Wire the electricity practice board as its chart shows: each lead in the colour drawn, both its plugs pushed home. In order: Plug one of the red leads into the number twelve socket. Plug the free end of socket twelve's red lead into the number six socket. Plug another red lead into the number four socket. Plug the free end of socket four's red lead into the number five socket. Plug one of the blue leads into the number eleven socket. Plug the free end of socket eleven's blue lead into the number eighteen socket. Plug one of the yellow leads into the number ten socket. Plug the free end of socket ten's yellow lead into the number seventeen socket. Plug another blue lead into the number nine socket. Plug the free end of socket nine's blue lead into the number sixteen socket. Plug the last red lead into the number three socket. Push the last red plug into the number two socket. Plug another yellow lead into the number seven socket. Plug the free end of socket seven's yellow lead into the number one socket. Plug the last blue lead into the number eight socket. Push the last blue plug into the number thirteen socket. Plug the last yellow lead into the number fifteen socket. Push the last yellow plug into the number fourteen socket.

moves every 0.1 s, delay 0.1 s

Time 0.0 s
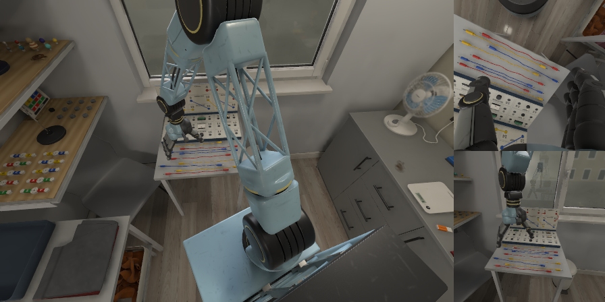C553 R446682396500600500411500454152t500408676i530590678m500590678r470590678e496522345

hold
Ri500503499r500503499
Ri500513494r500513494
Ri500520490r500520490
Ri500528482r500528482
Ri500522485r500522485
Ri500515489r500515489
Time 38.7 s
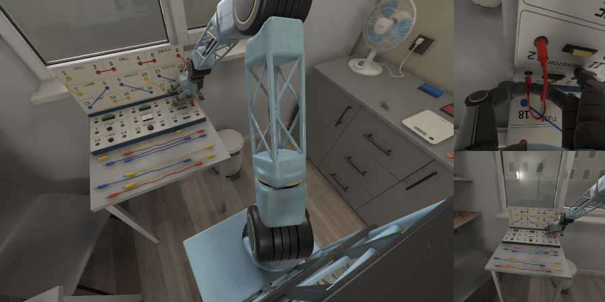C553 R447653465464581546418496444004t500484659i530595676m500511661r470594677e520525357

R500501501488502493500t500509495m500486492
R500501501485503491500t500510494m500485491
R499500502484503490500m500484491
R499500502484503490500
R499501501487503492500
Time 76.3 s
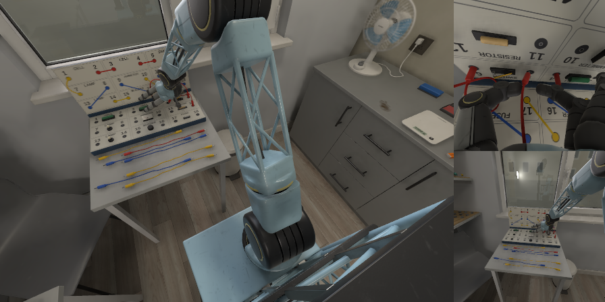C553 R423652452465580548415495447023t500476658i530624657m500522660r470624657e501523348

R507502496492504497500
R506503496493504497500
R505501497495502498500
R503500499497501499500
hold
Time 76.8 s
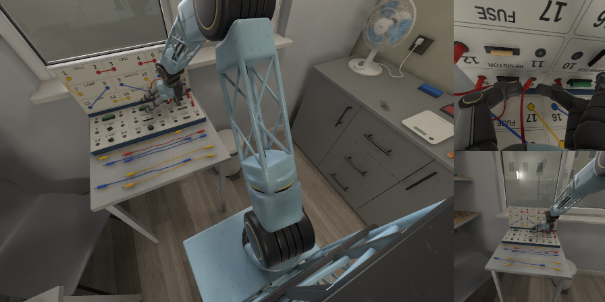C553 R426653450472587541412494452023t500476658i530624657m500522660r470624657e503523350

hold
hold
hold
R500501500t500504500m500498500
R500502501t500507500m500495500
Rt500506500
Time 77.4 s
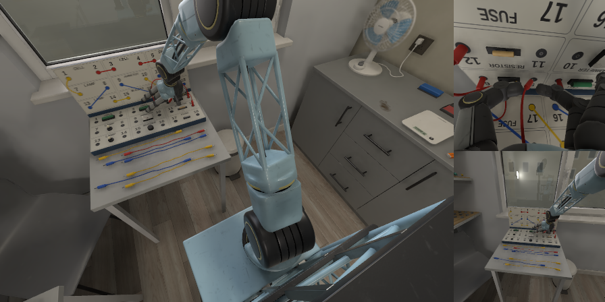C553 R426653450472587540412493453023t500476658i530624657m500522660r470624657e503523350

Rm500495500
Rt500503500m500495500
Rm500495500
Rt500503500m500495500
Rt500504500m500495500
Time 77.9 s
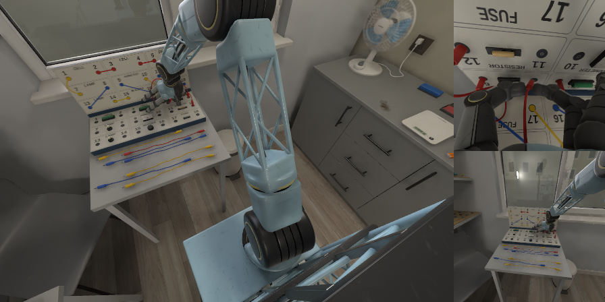C553 R426654450472587540412493453009t500482658i530624657m500515660r470624657e503524350

Rt500501499m500497499
Rt500504497i500496504m500492496r500496503
R500498500t500507496i500493506m500488493r500493506
R499496501499500499500t500508496m500487493r500493506
R497494502496498497500t500507497i500492506m500489494r500492506
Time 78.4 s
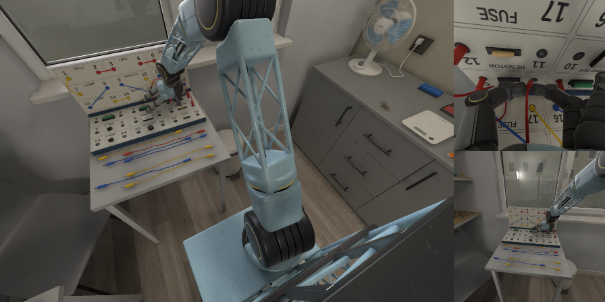C553 R426654450472587540412493453005t500484658i530622660m500512660r470621660e503524350

R494493503492496495500t500508496i500492506m500488494r500492506
R493493504488494492500i500492506r500492506
R491494504485493491500i500492505r500492505
R492496504487494492500i500492505r500492505
R495497503491496494500i500492505m500488493r500493504
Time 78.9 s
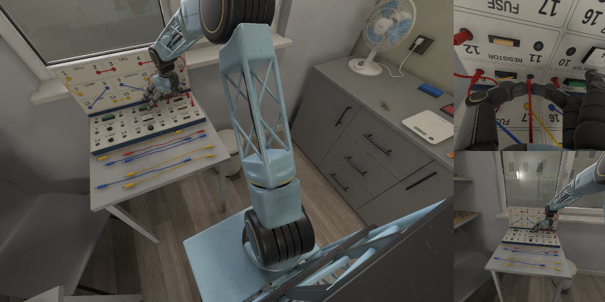C553 R423650451479595523416495446004t500484658i530610668m500512660r470610669e504530359

R496497500495498497500i500492505r500493504
Ri500492504r500494503
hold
Rr500496502
Ri500496501r500496502
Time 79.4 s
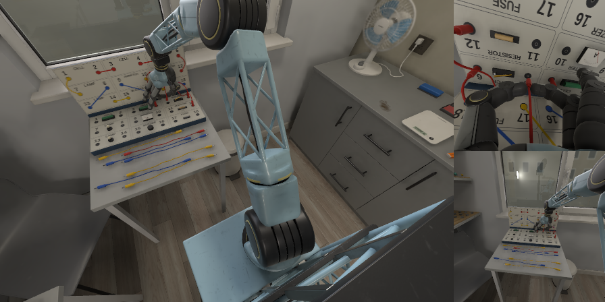C553 R421649451484598514418495444004t500485658i530598675m500512660r470599674e502534363

hold
hold
R500501501499500498500
R500503501498500496500
R500504500498500496500
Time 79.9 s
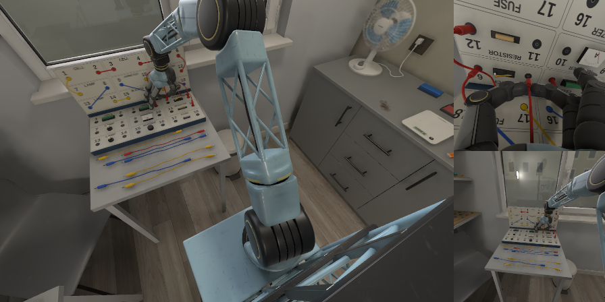C553 R421650452486598513418496444004t500485658i530594676m500512660r470596676e502535363

R500503500
R499502501500500499500
R499504501
R498504502
R498505504
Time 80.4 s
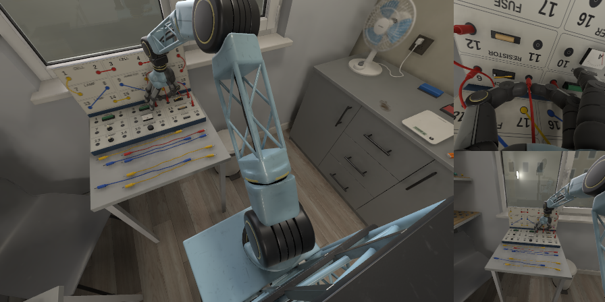C553 R421651452489599512417497444004t500485658i530594676m500512660r470596676e499537364

R497506504
R498504503
R501500499
hold
hold
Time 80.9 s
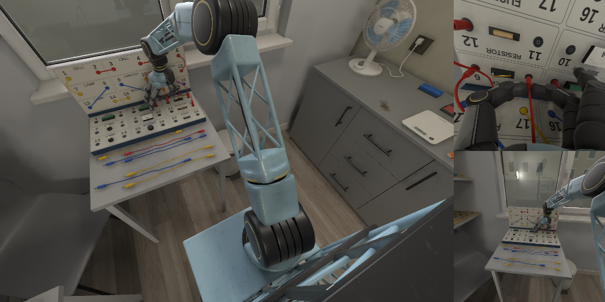C553 R421652453489599512417497444004t500485658i530594676m500512660r470596676e498538365

R501500500
hold
hold
Rt500510494i500501500m500484491r500499500
R500502501t500511493m500482489
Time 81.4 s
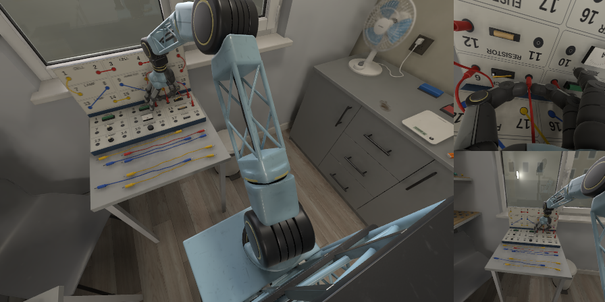C553 R421652453489599512417497444004t500485658i530594676m500512660r470596676e499538365

R500504501r500499500
R500505501
R499506502
R499508502
R500509502
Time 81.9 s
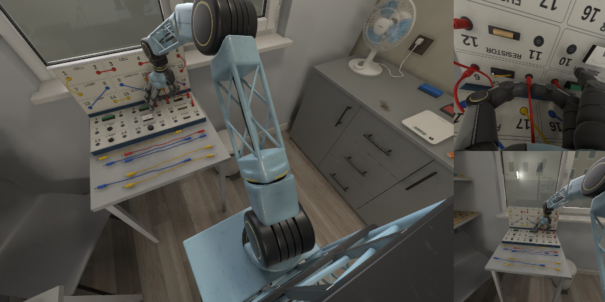C553 R420653454489599512417497444004t500485658i530595676m500512660r470595676e498539366

R500508501
R500508501
hold
R500505501
hold
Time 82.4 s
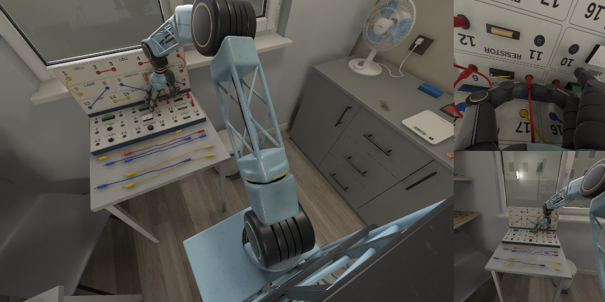C553 R420654454489599512417498444004t500485658i530595676m500512660r470595676e498540367

hold
R500507501t500513493m500480488
R500508500t500513492m500479487
R500510500
R500511500t500514492
R500512500
hold
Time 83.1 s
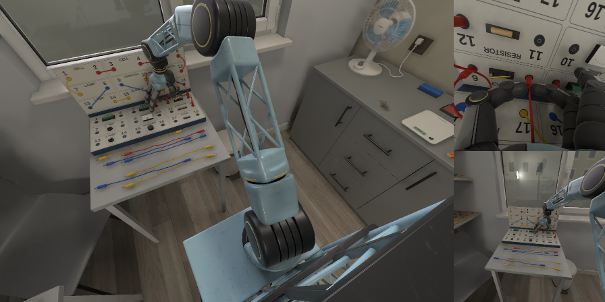C553 R420655454489599512417498444004t500485658i530595676m500512660r470595676e497540367

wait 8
Rt500513493
hold
hold
hold
hold
R500507500
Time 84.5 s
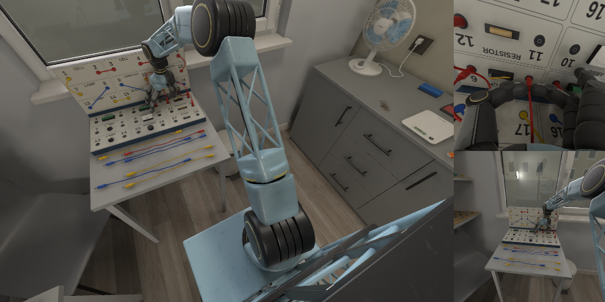C553 R420655454489599512417498444002t500486657i530595676m500511659r470595676e497540367

R500505500t500509495i500504498m500483491r500504498
R500501500t500501498i500515492m500495496r500516491
R500498500t500493501i500526484m500507500r500527483
R501493500t500491502i500521487m500510501r500524484
R503487501t500490501i500515489m500512502r500517488
R511481504500500501500t500494501i500508493m500507502
R520475508499500502500t500498500m500502501
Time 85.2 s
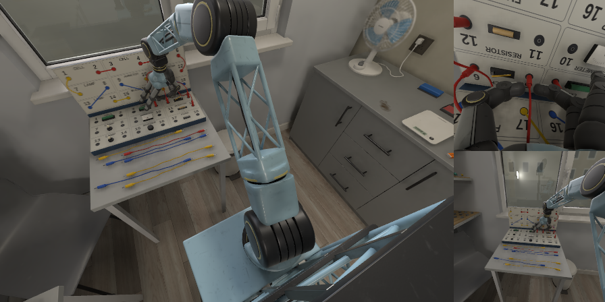C553 R420652454489599512417498444017t500479658i530620661m500519659r470622659e498539366

R529467511498500503500
R534461512497500504500
R532453506495500504500
R526450496494500503500
R514461476495500500500
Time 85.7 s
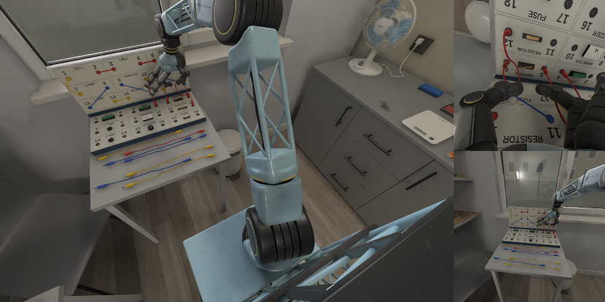C553 R435634458483598508418491444021t500477658i530625657m500521661r470625657e511532363

R504478457495499498500
R497492443496499496500
R496500437497500495500
R495504434497500495500
R494505434497499495500
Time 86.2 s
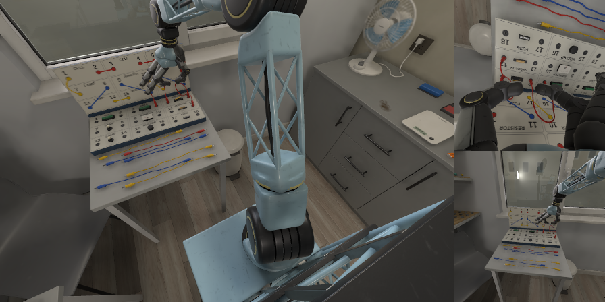C553 R438622436487599502418490444021t500477658i530625657m500521661r470625657e516519348

R496505434497499495500
R496503436497499495500
R497502447498500496500
R497502463498500497500
R498501480
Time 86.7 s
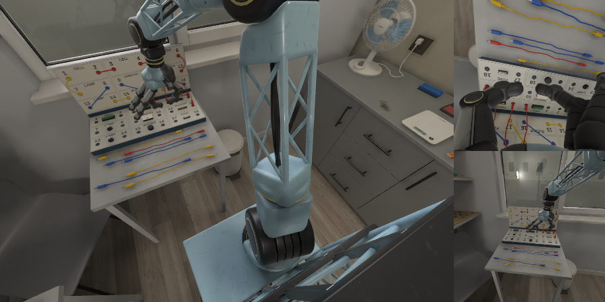C553 R436624402494600499418495444021t500477658i530625657m500521661r470625657e515509329

hold
hold
hold
hold
R494501495500493500500t500501500
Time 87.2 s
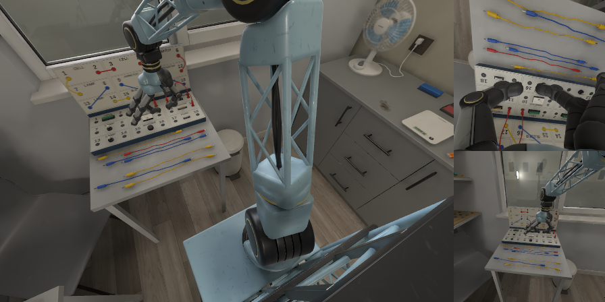C553 R436625397496600497418495444021t500477658i530625657m500521661r470625657e515508326

R485503488500484499500m500498500
R474505479501473499500
R464507472501462499500
R459508467501456499500
R456509466501454499500
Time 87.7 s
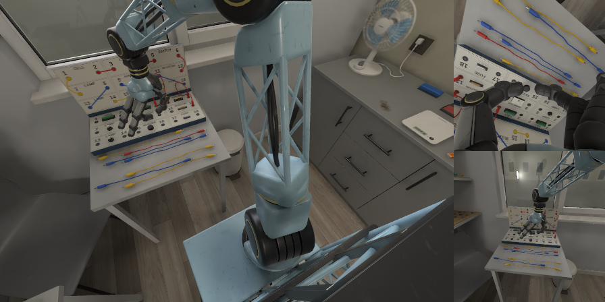C553 R425627389498600497446496416019t500478658i530625657m500520660r470625657e511510329

R456509464502454500500
R457512465502456501500
R463523469501464501500
R469535475501473501500
R478546482500483501500
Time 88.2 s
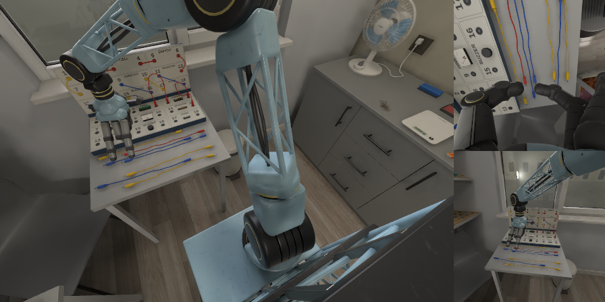C553 R402634371501600500524499403018t500478658i530625657m500519660r470625657e501516337

R485549487500491501500
R490540492500496501500
R494526495
R498512498500500501500
hold
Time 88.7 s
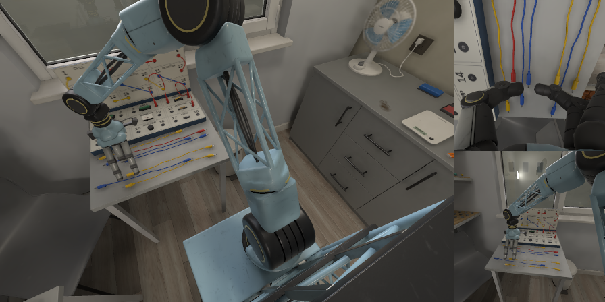C553 R394655364501600500542500409018t500478658i530625657m500519660r470625657e490525345

R500500500
hold
hold
R501507500
R501516500
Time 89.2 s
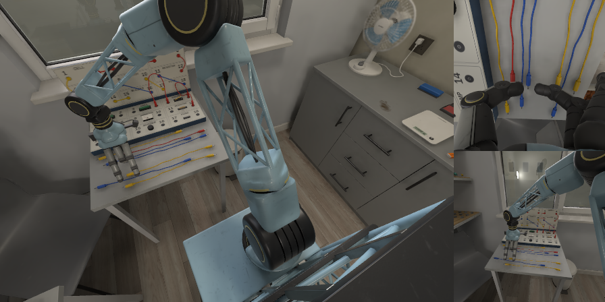C553 R394657364500600500542500409018t500478658i530625657m500519660r470625657e490525346

R500522501
R500523501
R500519500
R501512500
hold
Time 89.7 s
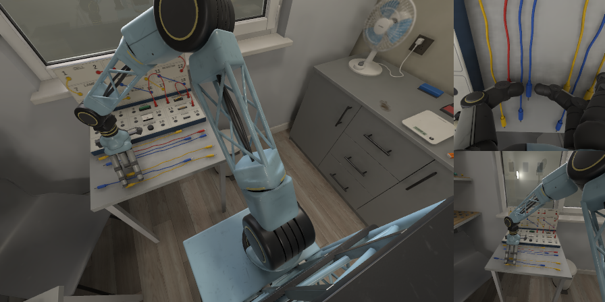C553 R394667364500600500541500409018t500479657i530625657m500519660r470625656e486529349

R500505500
R500504500500500499500
Rr500499501
Rt500498502
hold
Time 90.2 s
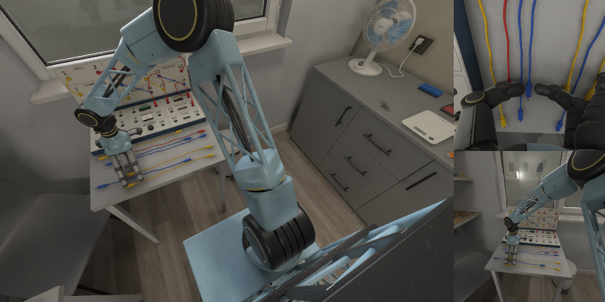C553 R394667364500600500541500409017t500479657i530625657m500519660r470627655e486529349

Rt500498503r500497503
Rt500497503
Rr500496503
hold
hold
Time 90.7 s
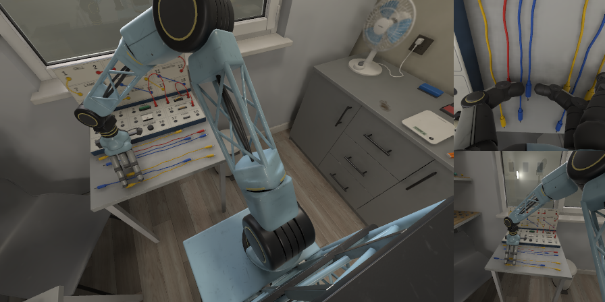C553 R394667364500600500541500409017t500479657i530625657m500519660r470626656e486529349

Rt500496503
Rr500496503
hold
hold
Rt500496502r500496503
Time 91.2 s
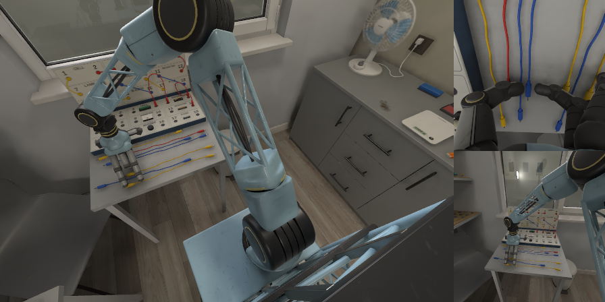C553 R394667364500600500541500409017t500479658i530625657m500519660r470625656e486529349

Rr500497503
hold
Rr500498502
Rt500503501m500496500r500500501
R500503500t500506500m500494500
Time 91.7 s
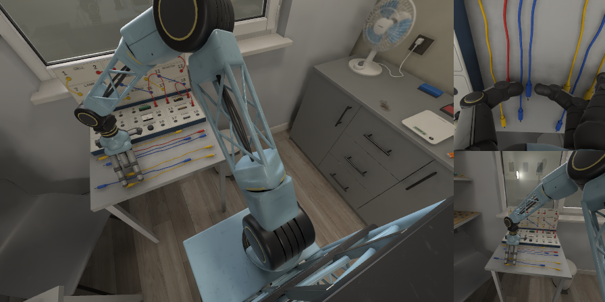C553 R394667364500600500541500409018t500477658i530625657m500519661r470625656e486529349

R500502499r500500501
Rt500504500m500494500
Rt500503500m500494499
Rt500503500m500494499
Rt500504500m500495500
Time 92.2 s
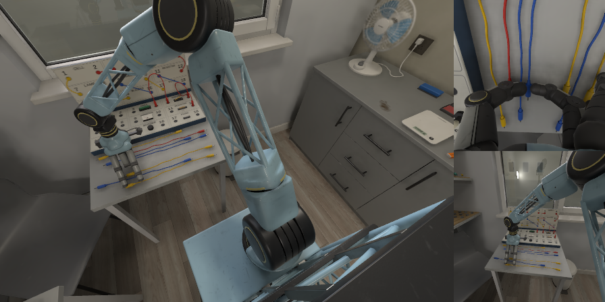C553 R394667364500600500541500409005t500483658i530625657m500511660r470626656e486529349

Rt500501499i500499501m500496498r500498502
R500500500t500504497i500495504m500492495r500495505
R501496499t500506496i500493506m500488492r500493506
R503485496500501500500i500492506r500491507
R507470491500502500500t500508495i500492506m500488493r500493506
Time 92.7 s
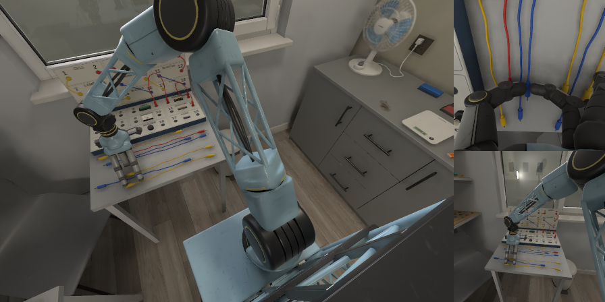C553 R394665364500600500541499409004t500483658i530620661m500510660r470621660e486529349

R513459483500507500500i500492506r500492506
R520456475500514499500i500492505r500492506
R526457467500519498500i500492505r500492506e527468461
R530461464500523497500i500492505r500492505e529470458
R531464464499526497500i500492504r500493504
